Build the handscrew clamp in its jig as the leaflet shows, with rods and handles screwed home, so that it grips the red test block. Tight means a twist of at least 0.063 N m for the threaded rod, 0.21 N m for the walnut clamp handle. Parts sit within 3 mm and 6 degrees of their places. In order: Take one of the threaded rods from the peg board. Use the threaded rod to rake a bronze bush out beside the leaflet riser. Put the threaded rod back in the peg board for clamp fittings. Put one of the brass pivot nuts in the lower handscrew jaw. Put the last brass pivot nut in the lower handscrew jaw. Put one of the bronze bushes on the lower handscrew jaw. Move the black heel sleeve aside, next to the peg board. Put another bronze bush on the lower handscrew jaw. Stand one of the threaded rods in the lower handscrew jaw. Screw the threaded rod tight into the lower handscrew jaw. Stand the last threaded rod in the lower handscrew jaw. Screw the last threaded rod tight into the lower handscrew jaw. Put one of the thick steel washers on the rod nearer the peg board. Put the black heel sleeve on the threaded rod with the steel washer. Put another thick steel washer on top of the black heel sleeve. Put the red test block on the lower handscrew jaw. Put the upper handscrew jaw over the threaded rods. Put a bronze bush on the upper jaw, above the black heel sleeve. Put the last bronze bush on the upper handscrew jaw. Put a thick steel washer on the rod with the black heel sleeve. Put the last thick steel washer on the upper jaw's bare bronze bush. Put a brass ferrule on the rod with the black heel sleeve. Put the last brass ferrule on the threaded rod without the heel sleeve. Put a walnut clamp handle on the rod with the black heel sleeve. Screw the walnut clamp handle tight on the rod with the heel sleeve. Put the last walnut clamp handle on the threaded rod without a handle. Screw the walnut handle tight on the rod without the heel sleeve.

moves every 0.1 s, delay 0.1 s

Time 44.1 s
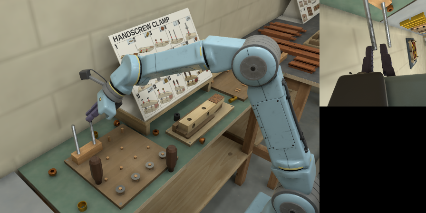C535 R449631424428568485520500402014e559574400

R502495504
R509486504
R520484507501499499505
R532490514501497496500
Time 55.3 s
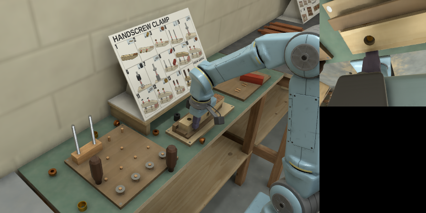C535 R535659446494600505566500575000e587565393

R499500501
hold
hold
hold
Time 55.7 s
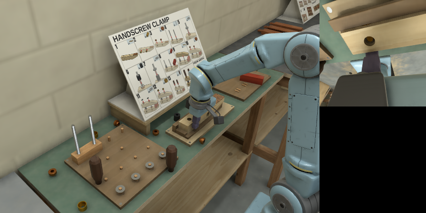C535 R535659446494600505566500575000e586565393

R500500499
R502496498
R502478496
R502461496500500500507
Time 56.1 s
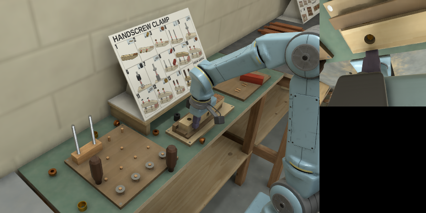C535 R535658446494600505566500575000e587565393

R501471497
R500491499500500500500
hold
hold
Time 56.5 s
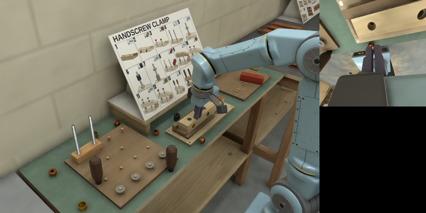C535 R535648445494600505566500575004e590564387

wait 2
B500497500
B500488500
B500475500
B500462500
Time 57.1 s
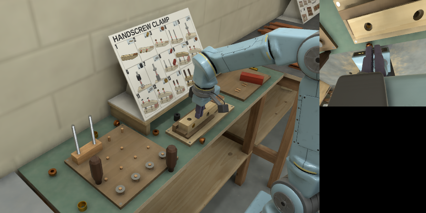C535 R538648447494600506566500575004e592564388

B500453500
B500445500
B500442499
B500441499
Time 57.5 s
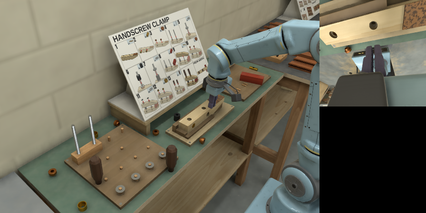C535 R552648463494600505566500575004e605564403

B500443500
B500447500
B500456500
B500467500
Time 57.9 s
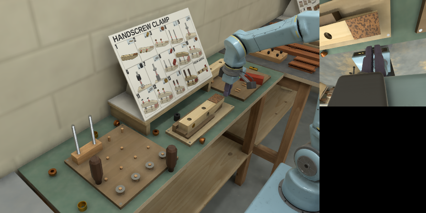C535 R569648482494600505566500575004e622564422

B500479500
B500491500
hold
hold
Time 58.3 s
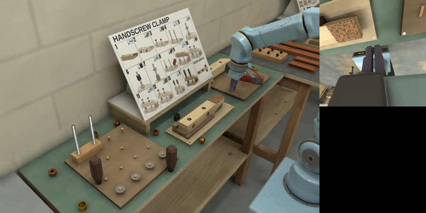C535 R573648488494600505566500575004e628564430

R510500522501511500540 B500499500
R519501545501523501540
R523502553501527501540
R523501551502527501538
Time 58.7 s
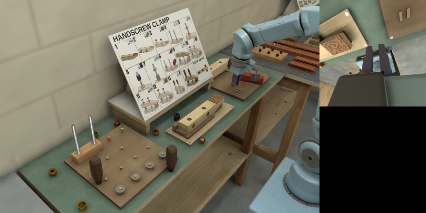C535 R581648503495600508584500555024e627565437

R523501552502527501500
R523502552502527500500
R522504551502527500500
R523505551502527500500
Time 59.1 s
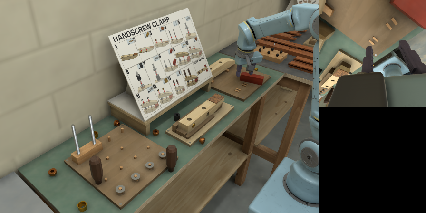C535 R590649523498599512598500521050e625567446

R524507551502527500500
R524508551502527500500
R524509550502527500500
R524510551502527499500
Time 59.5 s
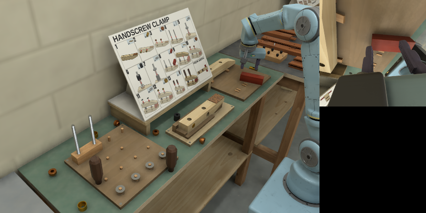C535 R601652546503599514598500480050e621573461

R523511550502526499500
R523512548501526500500
R520515541501522500500
R514518529502516500500
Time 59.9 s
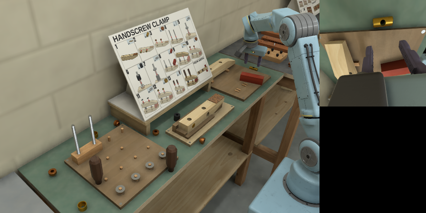C535 R612658569510599513580499440050e617587483

R507511514501508500500
R503504505
hold
hold
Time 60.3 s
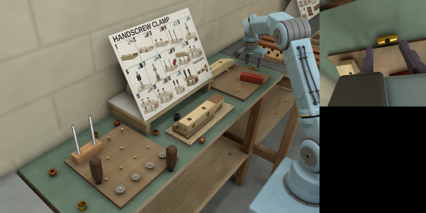C535 R614661572511599513576500435050e617591487

hold
hold
R499499499
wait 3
R504508498510500492500
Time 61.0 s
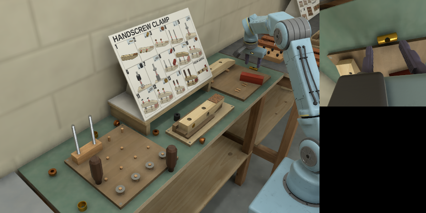C535 R614661572511599513576500435050e617590486

R508515498518500485500
R504513497514499488500
R502509499
R501504499
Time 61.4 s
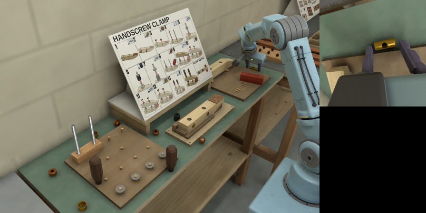C535 R616666572525592529576500435050e611588481

R501502499500500500460
R501501499500500500460
R500501500500500500460
R500500500500500500490
